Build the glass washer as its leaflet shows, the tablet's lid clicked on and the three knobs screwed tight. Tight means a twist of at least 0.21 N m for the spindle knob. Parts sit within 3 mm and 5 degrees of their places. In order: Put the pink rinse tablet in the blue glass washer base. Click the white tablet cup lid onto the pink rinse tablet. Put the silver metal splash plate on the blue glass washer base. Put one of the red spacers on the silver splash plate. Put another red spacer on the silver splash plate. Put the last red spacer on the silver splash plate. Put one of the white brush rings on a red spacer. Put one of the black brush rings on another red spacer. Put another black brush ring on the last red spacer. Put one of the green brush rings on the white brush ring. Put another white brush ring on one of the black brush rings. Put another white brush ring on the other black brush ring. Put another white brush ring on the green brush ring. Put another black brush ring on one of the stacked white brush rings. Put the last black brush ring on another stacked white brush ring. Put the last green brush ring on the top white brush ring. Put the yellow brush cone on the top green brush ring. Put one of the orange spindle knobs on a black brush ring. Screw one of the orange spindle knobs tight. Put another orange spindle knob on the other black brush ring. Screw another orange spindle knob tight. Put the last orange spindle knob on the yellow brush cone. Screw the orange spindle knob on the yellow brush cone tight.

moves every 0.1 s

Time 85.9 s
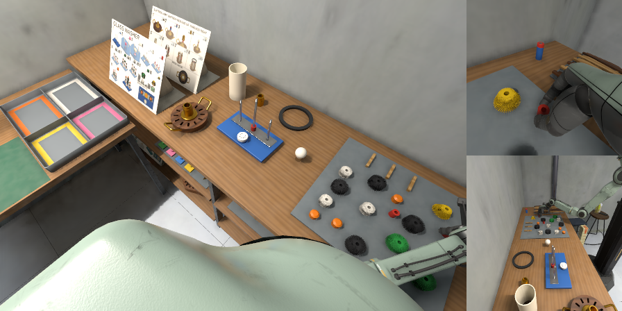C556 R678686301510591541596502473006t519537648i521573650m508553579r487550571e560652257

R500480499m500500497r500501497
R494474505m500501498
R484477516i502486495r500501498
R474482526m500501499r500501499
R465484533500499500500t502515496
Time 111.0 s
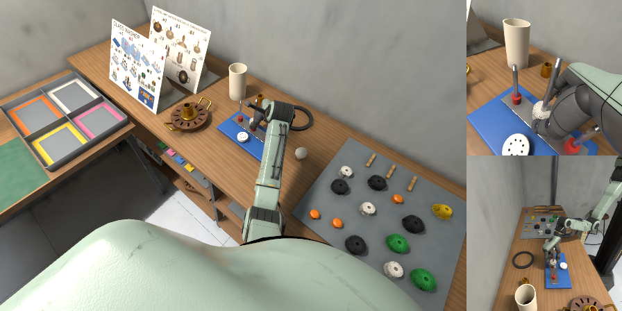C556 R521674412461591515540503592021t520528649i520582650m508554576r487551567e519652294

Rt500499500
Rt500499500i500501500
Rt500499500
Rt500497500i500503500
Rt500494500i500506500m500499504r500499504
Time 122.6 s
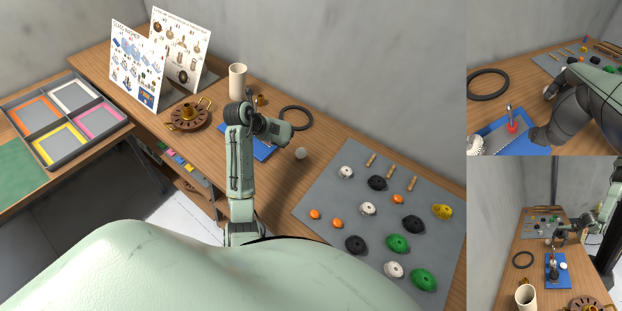C556 R539662382506591542598502481045t520512648i520600650m508553590r487548579e508657286

R546505476500499500500t500499500
R546506476500499500500
R547506476500499499500
R547505477
R546505478500499499500
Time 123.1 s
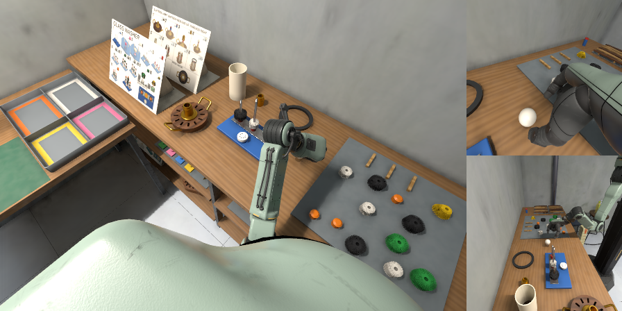C556 R568665368505591542599502483046t519512648i520600650m508553590r487548579e516662274

R546505478
R547505477
R548506477500499500500
R549507477
R550506476500499499500
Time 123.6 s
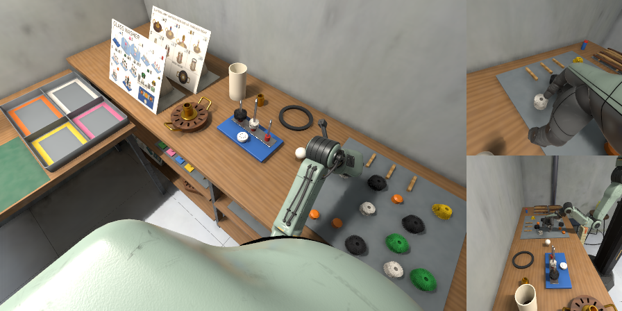C556 R595668355503591542599503486046t519512648i520600650m508553590r487548579e524663268

R548504477
R547503478500499499500
R547503479
R547505480500499499500
R546506482
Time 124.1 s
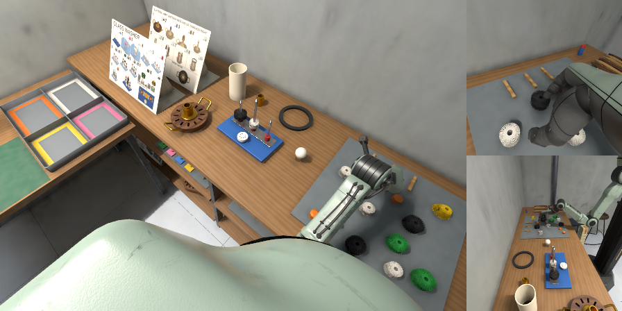C556 R621671343502591542599502489046t519512648i520600650m508553590r487548579e534661265

R538506484
R529505488500500499500
R516503493
R505501498
hold
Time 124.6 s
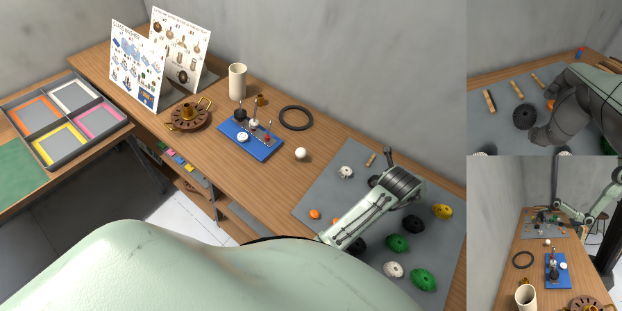C556 R635673338503591542599502490046t519512648i520600650m508553590r487548579e540660265

hold
hold
hold
R502510512
R504521522t500502500i500498500
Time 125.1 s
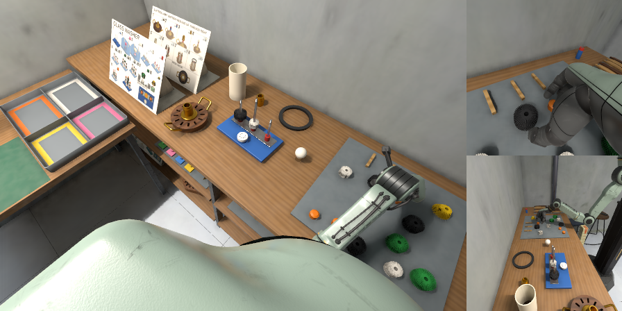C556 R635675340503591542599502489046t519512648i520600650m508553590r487548579e540660266

R503526521t500505500i500496500m500500499
R502525515501500500500t500502500i500499500m500499500
R501516507t500504500i500497500
R500507501t500505500i500495500
R499503500500500500500
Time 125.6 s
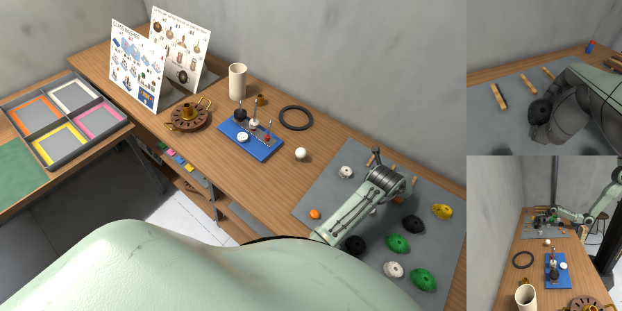C556 R636685347503591542599502490038t520517648i520596650m508552590r487548579e540659268

Rt500504500i500495500
R500500500t500503500i500495500
Rt500503500i500495500
Ri500497500
Rt501509499i501492499m500500497r500501497
R500498500t501515498i502486498m500499496r500500496
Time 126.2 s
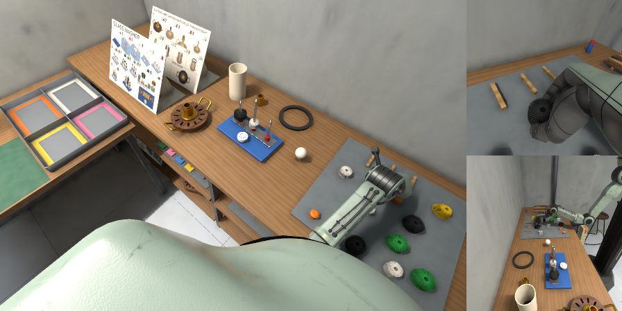C556 R636685347503591542599502490033t519520648i519591650m508552590r487548579e540659267

R500489501
R497478503t501516498i502484497m500500496r500500497
R486474507m500500496r500500497
R475475513m500500496r500500497
R465477520m500500496r500501497
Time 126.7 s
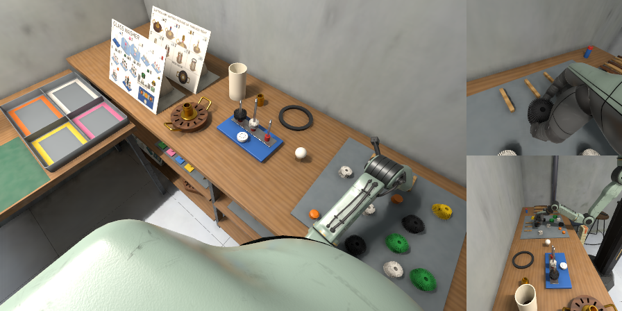C556 R630674350503591542599502489030t519521649i520590650m508551582r487548573e539659270

R459478524m500500496r500501497
R456480524
R455480524500499501500m500501497r500501497
R456481523
R457481523
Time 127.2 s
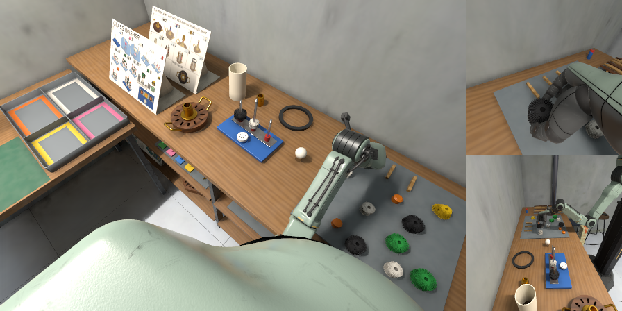C556 R606663362503590543599502490031t519521649i520590650m508552577r487550569e532659276

R458481523499499500500m500502499r500502499
R459482522
R458484522500499501500
R457484524
R457486524500499501500
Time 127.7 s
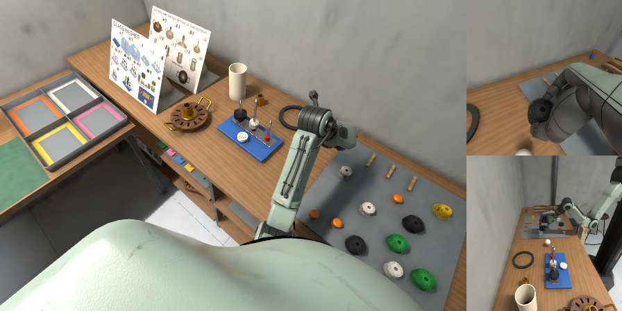C556 R583653375503591542600501490032t519521649i520590650m508554576r487552568e525656285

R456489523
R456490522
R456492521
R456494522500499500500
R457497522
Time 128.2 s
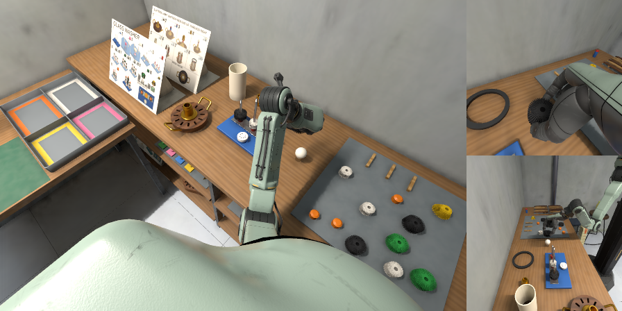C556 R558648387503591542600501491032t519521649i520590650m508554576r487552568e516652294

R457498523500499501500
R457499523500499501500
R465501519
R476502513
R488501506
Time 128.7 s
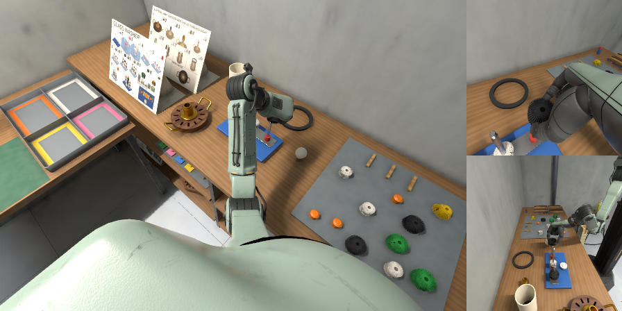C556 R539648397502591542600501492032t519521649i520590650m508554576r487552568e507648301

R497501501
hold
hold
R499506500
R498512499
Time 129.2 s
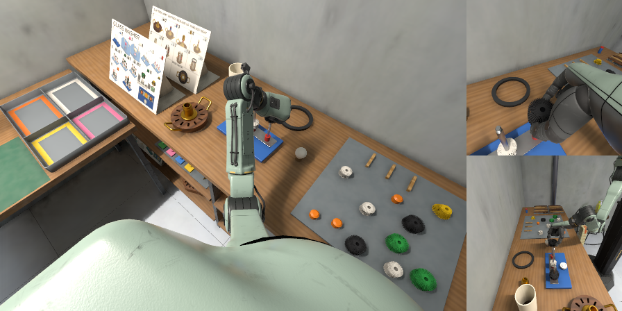C556 R536650398502591542600502492032t519521649i520590650m508554576r487552568e506648301

R499516499
R500520499t502517497
R500532500
R499544500
R500542499
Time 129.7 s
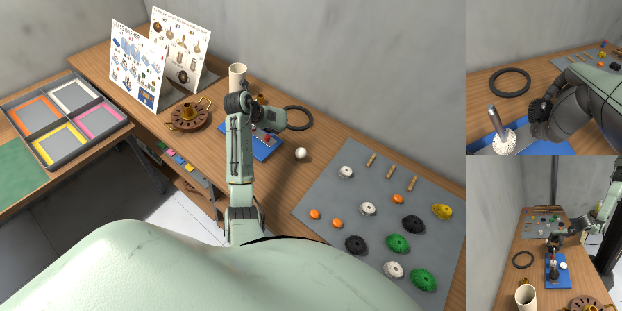C556 R536663398501591542600502492032t520521648i520590650m508554576r487552568e506653294

R501533498t501512498i501488498
R501519499t500504500i500496500
R500507500t500499500i500501500
hold
Rt500499500
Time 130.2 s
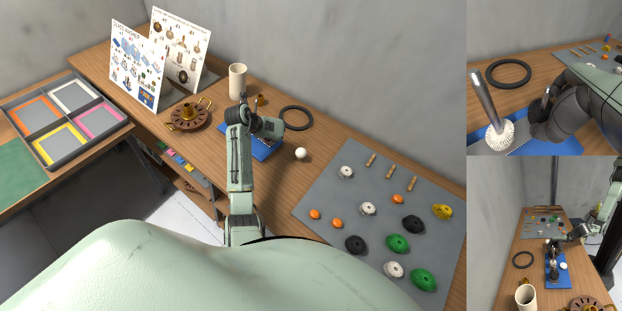C556 R536675398502591542600502492034t520519649i520592650m508554576r487552568e506655291

Ri500501500
Rt499497500i500503500
Rt499493500i500507500m500499504r500498503
Rt500494500m500500507r500497507
Rt500497500m500500507r500497508
R501498500i500501500m500500507r500499507
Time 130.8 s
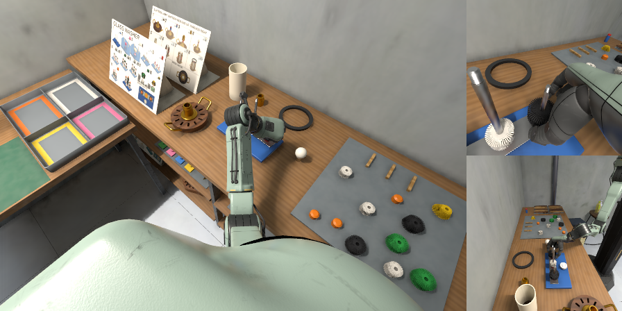C556 R536675398501591542600502492044t520513649i520599650m508554582r487549574e506655290

R501488499500499500500m500499506r500500505
R503479495m500499505
R513482484500497500500r500500502
R525489473500495500500
R533495466500493500500
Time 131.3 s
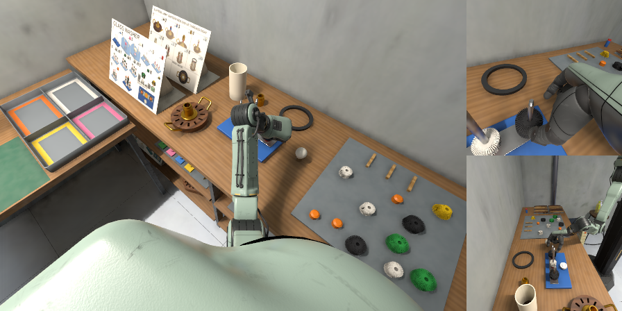C556 R540668392500591542600502496043t520513649i520599650m508553589r487549579e509657286

R536498463500492500500t500499500i500501500
R536499461500492500500
R535499460500493500500
R536500459500493500500
R537501460500492499500
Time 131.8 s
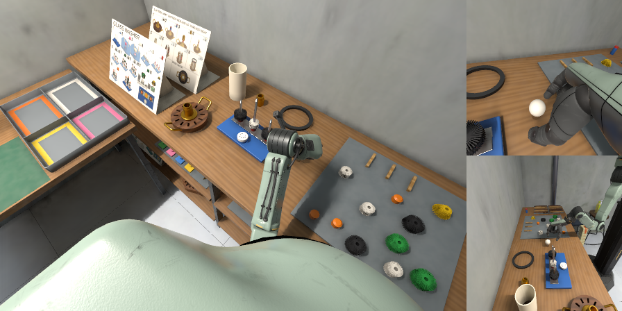C556 R562667369492591542599502513044t520513649i520600650m508553589r487549579e516664267

R536501461500492499500
R535501462500493500500t500499500i500501500
R535502462500493500500
R534503463500494500500
R535504463500494499500
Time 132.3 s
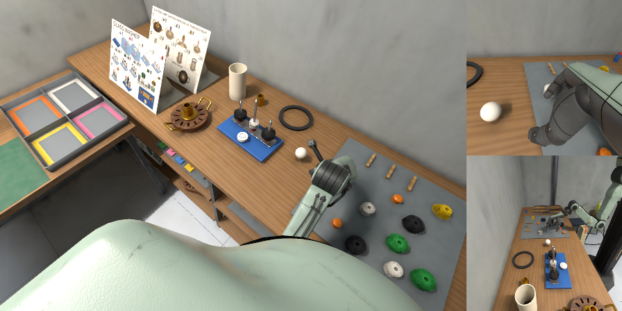C556 R580668350487590541596502526045t520512649i520600650m508553589r487549579e518666254

R536505464499493499500
R536504464499493500500
R536503462500494500500
R536503461500493500500
R535504460500493500500
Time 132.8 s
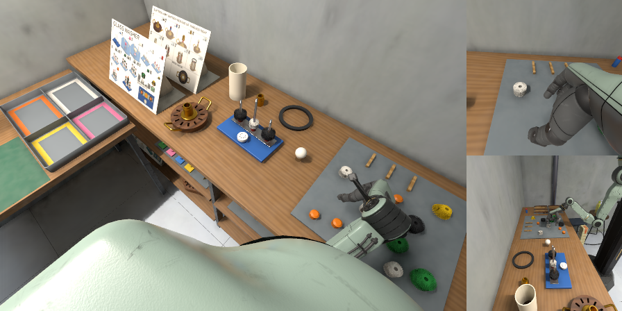C556 R599670329481590539592502539045t520512649i520600650m508553589r487549579e524666250

R536505459499493499500t500499500
R537505458499493499500
R537504458499493500500
R537503459499492500500
R537504460500492500500
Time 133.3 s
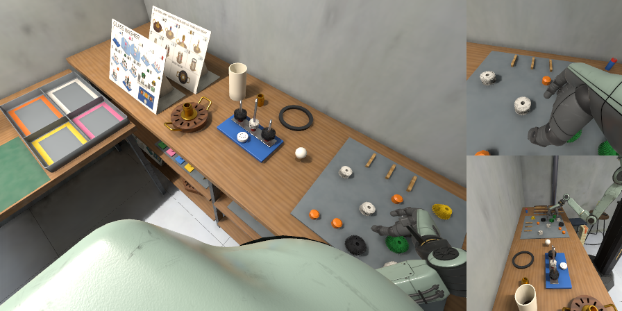C556 R622672304476591535584502554046t520511649i520601650m508553589r487549579e538663247

R536505461500493500500
R532503464499494500500
R525500471499495499500
R516499481499497499500
R506499492
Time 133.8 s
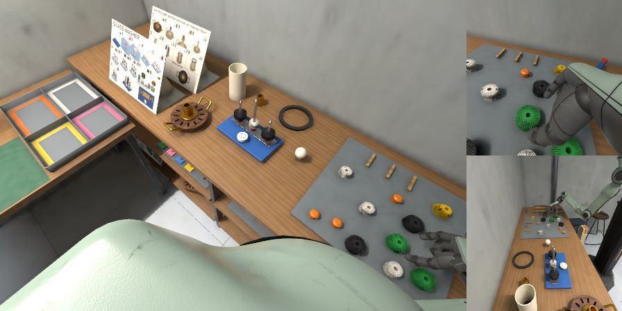C556 R637673287472590532578502563046t519511649i520601650m508553589r487549579e553657242

R501500499
R500500501
hold
R497506505
R491516513
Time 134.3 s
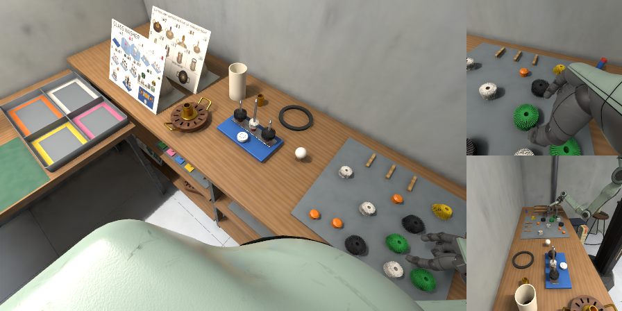C556 R637675287472591531578502563046t520511649i520601650m508553589r487549579e553658242

R488523517t500502500i500498500
R490524515t500507500i500493500m500500499r500500499
R494519509t500504500i500497500m500500501r500499500
R497510502t500505500i500496500
R499504499t500504500i500495500r500500501
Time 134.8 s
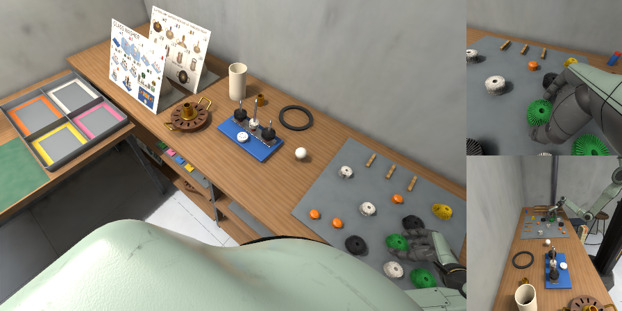C556 R633685293472591531578502563039t520516649i520596650m508553590r487548579e546660244

Rt500504500
Rt500504500i500495500
Rt500504500i500495500
Rt500502500i500497500m500500499
Rt501508499i501492499m500500497r500500497
Rt501514498i502486498m500499496r500500496
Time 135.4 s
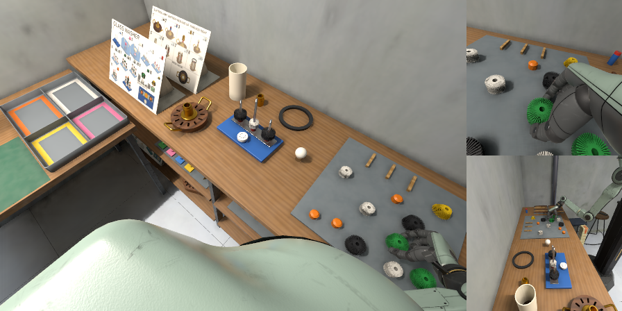C556 R633685293472591531578502563033t519520649i519590650m508553589r487549579e546661244

R500493501t501515498i502485498m500500496
R499481502t501516498i502483497m500500496r500500497
R493474508m500500496r500500497
R483474518m500500496r500500497
R474476528m500500496r500500497
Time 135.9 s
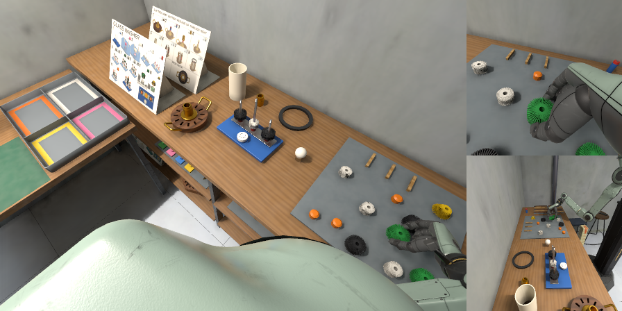C556 R627674298473591531578502563031t520521649i520589650m508552582r487549573e546660246

R469478535m500500496r500501497
R468479538
R466480537m500501497r500501497
R466481536
R468481536
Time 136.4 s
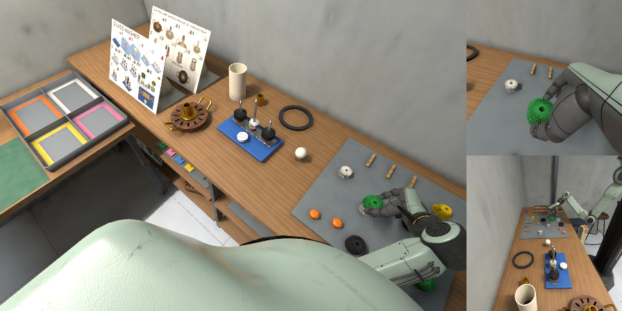C556 R611664317473591531578502563031t520521649i520589650m508553577r487550569e538663252

R468481537t501517497m500501499r500501498
R467480537501499501500
R467479536
R466478536
R465478536500499500500
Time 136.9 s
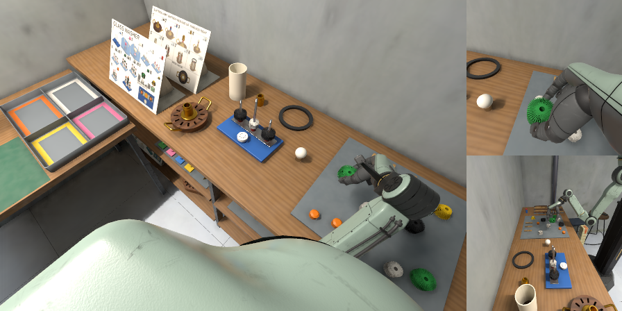C556 R590651339472591531577502563032t520521649i520589650m508554576r487551567e536662260

R466478536
R466479536
R467480536
R468482536
R468483535
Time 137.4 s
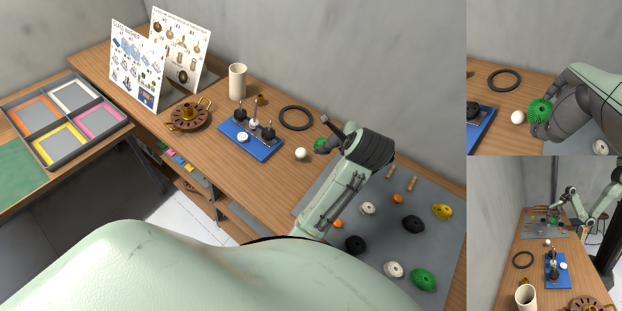C556 R571640359472591531577502564032t520521649i520589650m508554576r487551567e535659274

R468484536
R468486538501499500500
R466489539
R463491540500499501500
R462493540
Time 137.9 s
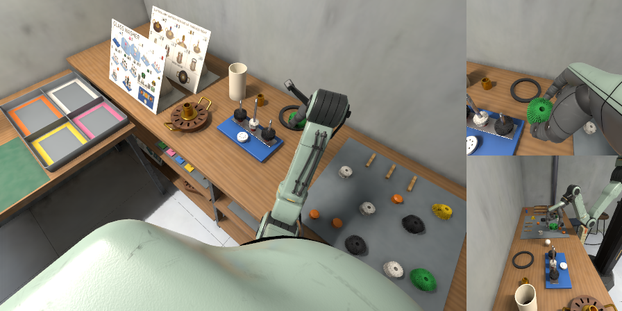C556 R553634378471591530576502564032t520521649i520589650m508554576r487551567e529653290

R464494540
R466496539
R466499538
R465502538
R464503539501499499500
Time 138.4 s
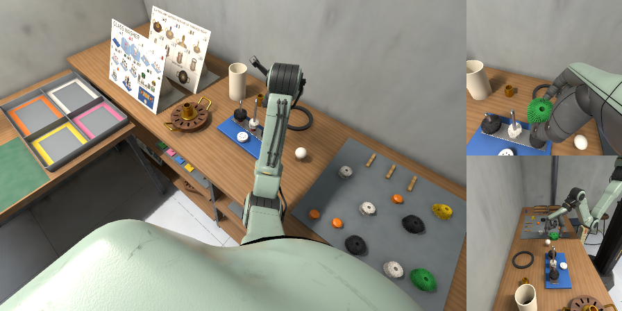C556 R531633402471591530576503565032t520521649i520589650m508554576r487551567e519646302

R468503535
R475503527501500500500
R485502516
hold
R500500500
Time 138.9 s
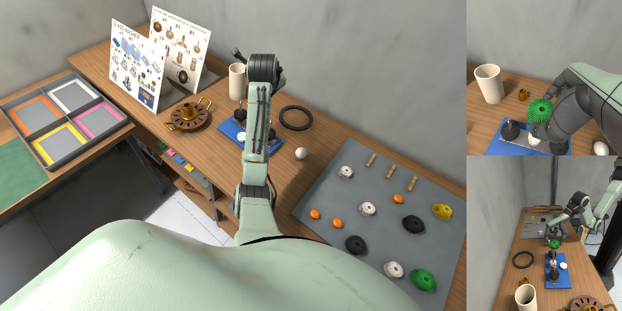C556 R522634412471591530576502565032t520521649i520589650m508554576r487551567e513642308

hold
hold
R501501499
R502503498
R502508498
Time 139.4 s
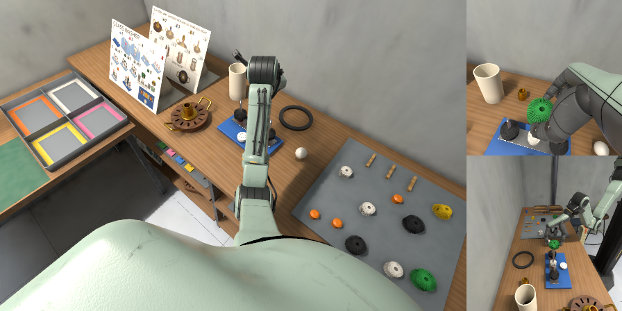C556 R522635412471591531576502565032t520521649i520589650m508554576r487551567e513643307

R501512499
R501514500
R500517500
R500527500
R501538500
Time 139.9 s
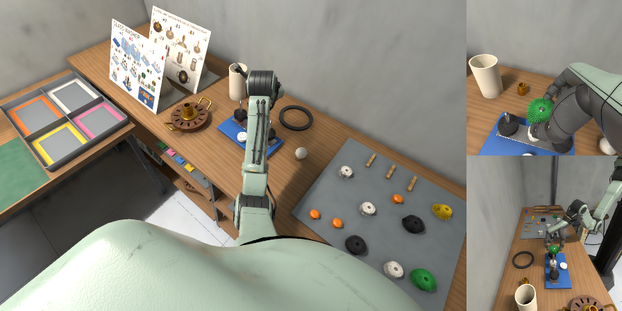C556 R522647412471591530576502565032t520521649i520589650m508554576r487551567e513647302

R501544500
R500545501
R500538501
R501528500t500513498i501489498r500501500
R501517500t501504500i501496500
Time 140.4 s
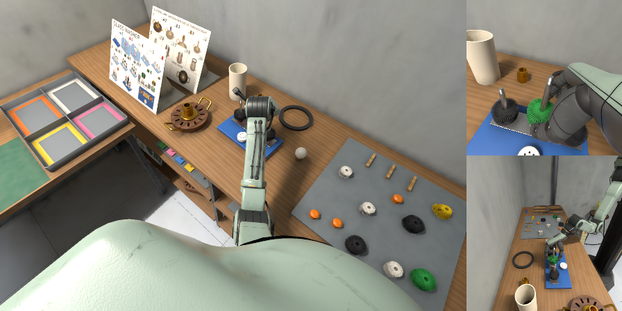C556 R522666412471591530576502565032t519520649i520589650m508554576r487551567e512653293

R500507499t501500500i500501500r500499500
Rr500499500
Rt500499500i500501500
Ri500501500
Rt500497500i500503500
Rt500494500i500508500m500499504r500499504
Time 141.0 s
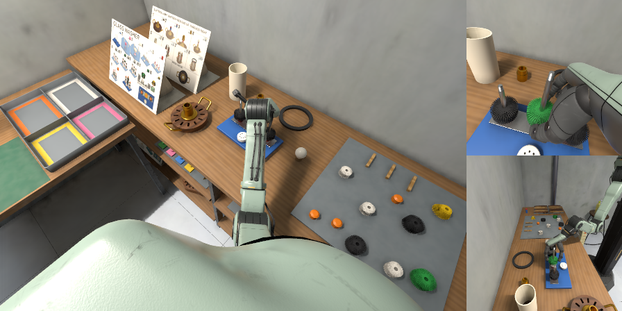C556 R522668412471591531576502565037t520517649i520593650m508554576r487551567e512654292

R500500500m500500507r500499506
Rt500498500m500500507r500499506
R500498500i500501500m500500507r500499507
R502489499m500499506r500499506
R505478497500501500500t500501500i500499500m500499506r500499505
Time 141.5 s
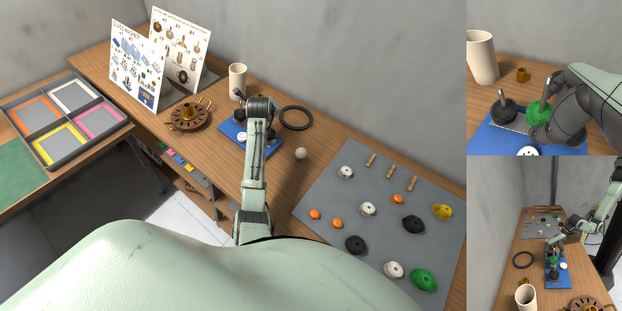C556 R523665412471591531576502565043t520514649i520599650m508553587r487548578e512653293

R515474487500505500500
R527476477500509500500t500502500i500499500
R535480472500511500500t500503500i500498500m499500500
R539484471500512500500t500507500i500493500m500500497r500501498
R541488469499513500500t499500500i499500500m500500499r500501500
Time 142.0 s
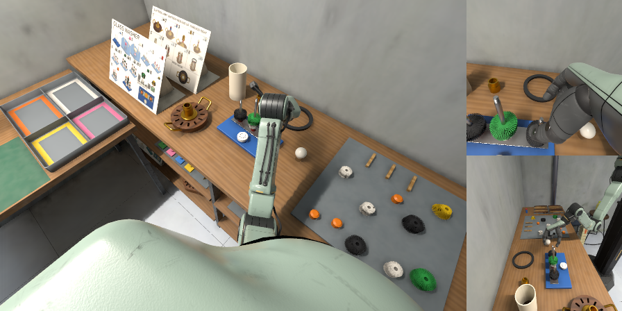C556 R540653399478590536587501550036t520518649i520594650m508553588r487549578e516655290

R541492468499513500500t500505500i500495500m500500499r500500499
R540498469499513500500t500499500i500501500m500500502r500500501
R539503470499513500500i500499500
R539510470499513500500i500501500m500500501r500500501
R541516471499513499500t499500500
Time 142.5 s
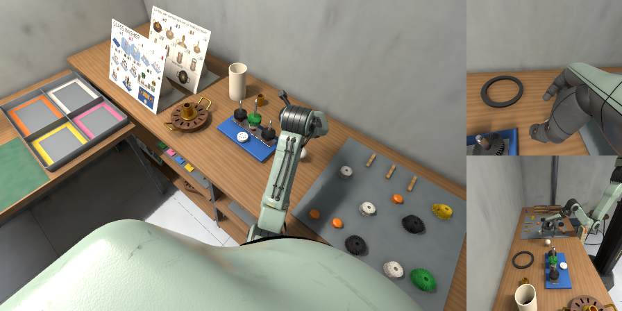C556 R563655382487591540596502527036t520518649i519594650m508553590r487549579e521658283

R540517471500512499500
R539517470500512500500i500499500
R540517469500512500500t500501500
R541518469499512499500
R541519469499512499500
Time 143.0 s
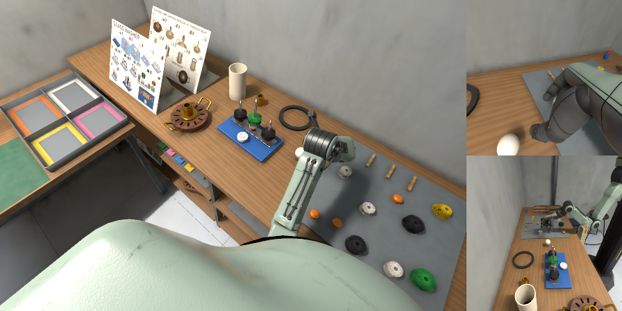C556 R586664365496591542600502504035t519519649i520593650m508553590r487549579e524661272

R539520470500513500500
R539520472500513499500
R538518476500512499500
R531514480500510499500
R522509484499507499500
